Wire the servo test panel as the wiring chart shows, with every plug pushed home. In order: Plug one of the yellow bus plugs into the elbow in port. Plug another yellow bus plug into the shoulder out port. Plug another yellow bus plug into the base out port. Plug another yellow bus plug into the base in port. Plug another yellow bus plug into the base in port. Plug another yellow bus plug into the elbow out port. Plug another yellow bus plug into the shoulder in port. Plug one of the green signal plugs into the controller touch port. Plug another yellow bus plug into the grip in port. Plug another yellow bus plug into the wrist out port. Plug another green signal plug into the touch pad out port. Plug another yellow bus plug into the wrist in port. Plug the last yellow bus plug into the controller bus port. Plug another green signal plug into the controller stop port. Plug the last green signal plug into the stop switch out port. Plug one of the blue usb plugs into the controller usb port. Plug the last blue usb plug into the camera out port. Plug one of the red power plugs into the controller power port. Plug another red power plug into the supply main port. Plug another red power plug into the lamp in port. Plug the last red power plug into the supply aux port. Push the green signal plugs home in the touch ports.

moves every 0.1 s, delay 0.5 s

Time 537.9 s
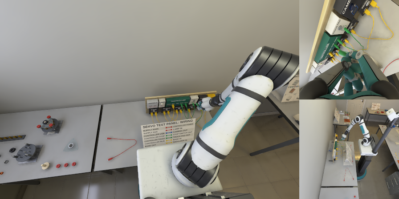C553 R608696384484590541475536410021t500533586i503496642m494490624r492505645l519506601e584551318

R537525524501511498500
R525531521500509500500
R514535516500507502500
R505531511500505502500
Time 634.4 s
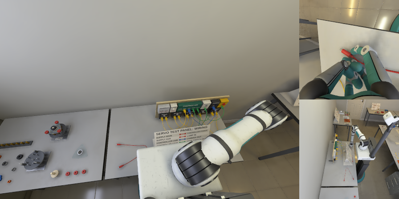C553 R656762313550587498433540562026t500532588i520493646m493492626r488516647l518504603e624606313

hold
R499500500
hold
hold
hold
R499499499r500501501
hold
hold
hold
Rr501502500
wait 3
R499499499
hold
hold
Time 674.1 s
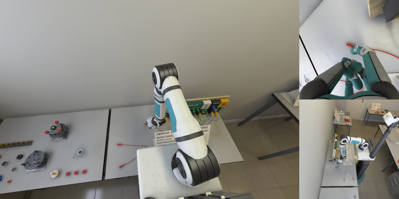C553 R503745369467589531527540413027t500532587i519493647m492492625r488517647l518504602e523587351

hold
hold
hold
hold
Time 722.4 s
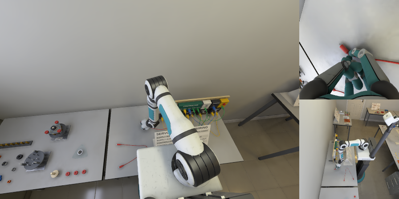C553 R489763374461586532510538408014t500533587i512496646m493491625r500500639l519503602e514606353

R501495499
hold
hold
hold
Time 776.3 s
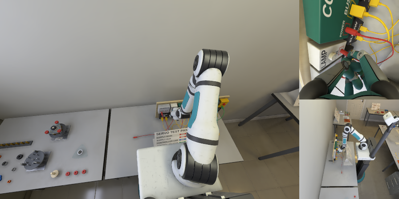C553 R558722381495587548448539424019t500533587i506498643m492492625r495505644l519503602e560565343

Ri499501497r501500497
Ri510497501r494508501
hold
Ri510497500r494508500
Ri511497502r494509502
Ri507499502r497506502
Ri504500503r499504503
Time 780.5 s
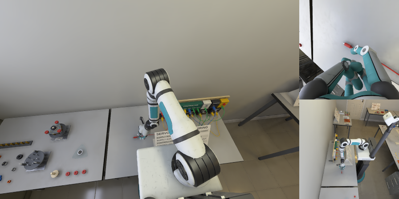C553 R483750345451587492578540452028t500532587i519493647m492492625r488517646l519503602e514593350

R499514499
R501506499
R501501499
hold
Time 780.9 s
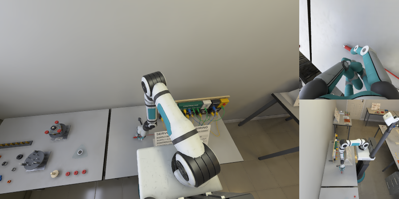C553 R479755345451587492579540453028t500533587i519493647m492492625r488517646l519503602e510599350

hold
hold
Ri492503500r505493500
hold
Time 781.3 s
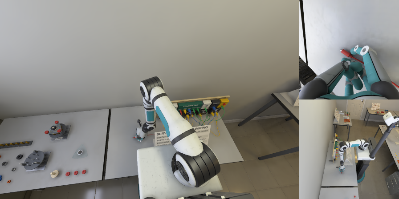C553 R477762345450586491579540454027t500532587i519493647m492492625r488517646l519503602e509606350

hold
hold
hold
hold
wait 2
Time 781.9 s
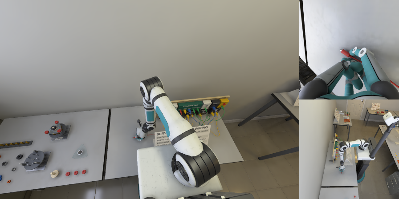C553 R477762345450586491579541454024t500533588i514496647m492492625r491512647l519503602e508606350

hold
R501500500
R501501500
hold
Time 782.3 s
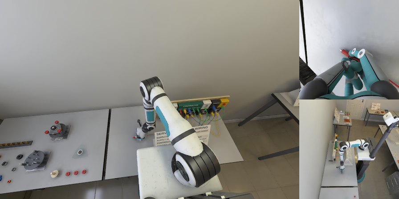C553 R477762345450586491579541454022t500532587i511496647m492492625r493510646l519503602e508606350

hold
Ri501500500
hold
hold
Ri483506488r511485487
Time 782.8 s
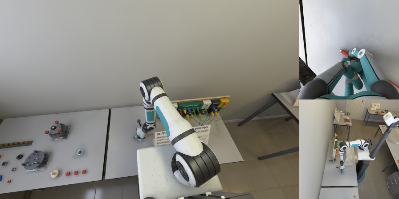C553 R477762345450586491579541454022t500533588i511496647m492492625r493510646l519503602e508606350

hold
Ri483506487r511485487
Ri482508485r513486485
Rr515487485
Rr515488485
Rr515489486
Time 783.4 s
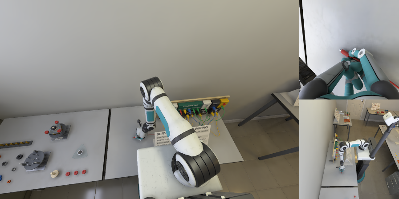C553 R477763345450586491579541454020t500533587i509497645m492492625r494507645l519503602e508606350

hold
hold
R501490499501501500500
R501479499501502499500
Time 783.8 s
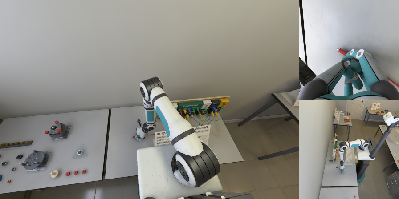C553 R477763345450586491579541454018t500532587i505495643m492492625r494503642l518503602e508606350

R503467500500504499500
R507458501499508499500
R511452503499510499500
R514451504500511499500
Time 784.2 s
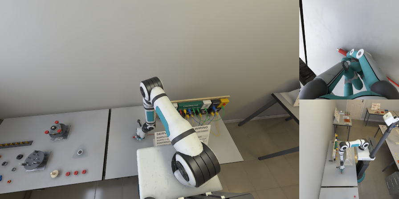C553 R477763345450586491579541454018t500532587i505495643m492492625r494503642l519503602e508606350

R516451505501512499500
R517452506501513500500
R520453507501514501500
R524456509501515501500
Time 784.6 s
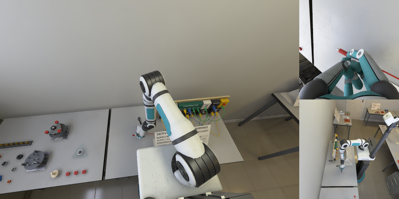C553 R478749346451587495576540448018t500533588i505495643m492492625r494503642l519503602e510593348

R531462511501518500500
R538471513501522499500
R543483514499525499500
R546493515497526498500
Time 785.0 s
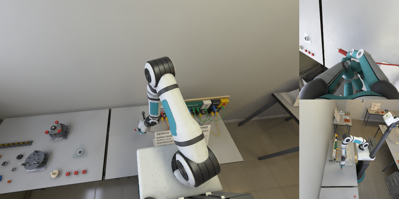C553 R484728348452588505566539436018t500532587i505495643m492492625r494503642l519503602e517571341

R547502514497527498500
R545508513497529499500
R543511511497530501500
R541511510498532502500
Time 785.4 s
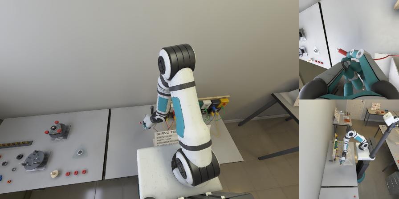C553 R497712354456587519545541421018t500533587i505495643m492492625r494503642l519503602e528555333

R538510509500533501500
R535509510502532501500
R531511511501527499500
R527513514500521496500
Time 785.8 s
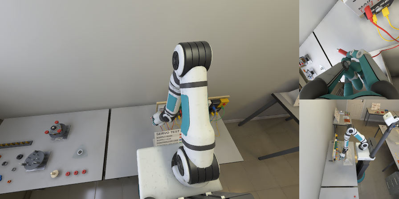C553 R517712361467589531510536407018t500532587i505495643m492492625r494503642l519503602e539554334

R518511516500513496500
R509507515500505497500
R503503510
hold
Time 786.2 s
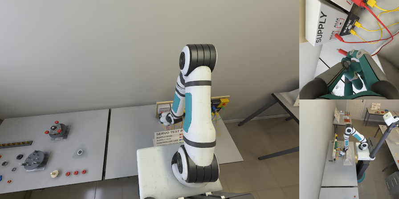C553 R534716366482589543464535413018t500533587i505495643m492492625r494502642l519503602e545559339

R500500499
hold
hold
hold
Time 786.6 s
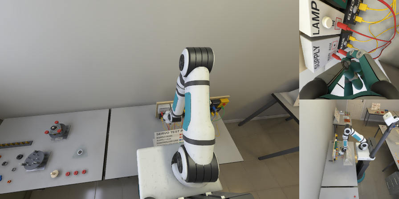C553 R543721372495589545448536422018t500532587i505495643m492492625r494502642l518503602e546563342

hold
R501500501499500500500
R501501502497500500500
R501501503497500500500
R501501503498500500500
R501501502498500500500
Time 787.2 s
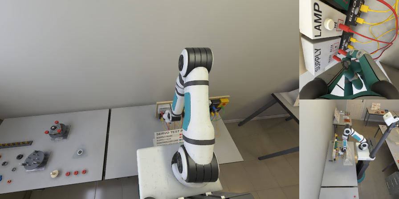C553 R543721373496589545449537422018t500533587i505495643m492492625r494502642l519503602e546563342

R501501501
R500500501499500500500
R500499501
R500499502
